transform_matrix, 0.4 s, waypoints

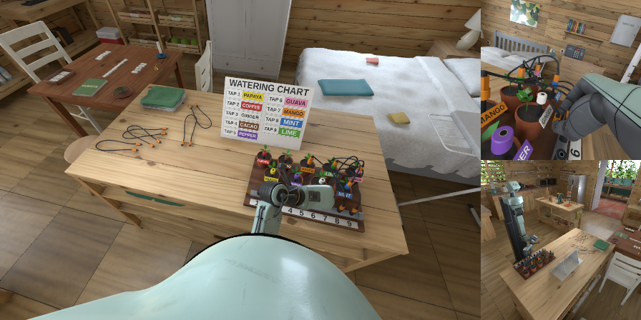R 508 -196 906, 41 -31 -86, 2 -94 35, 2, tips 19 40 149, 22 69 150, 8 53 79, -14 51 70. Base. Camera 102 18 1575, 59 15 -79, 25 -97 0
matrix: 0.912 0.018 0.410 0.508 0.159 -0.937 -0.311 -0.196 0.378 0.349 -0.857 0.906; gripper: 0.002; thumb: 0.019 0.040 0.149; index: 0.022 0.069 0.150; middle: 0.008 0.053 0.079; ring: -0.014 0.051 0.070
base: 0.000 0.000 0.000

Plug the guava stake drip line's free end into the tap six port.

matrix: 0.915 0.021 0.403 0.506 0.147 -0.947 -0.285 -0.195 0.376 0.319 -0.870 0.911; gripper: 0.000; thumb: 0.020 0.049 0.147; index: 0.023 0.061 0.148; middle: 0.008 0.054 0.078; ring: -0.014 0.051 0.069
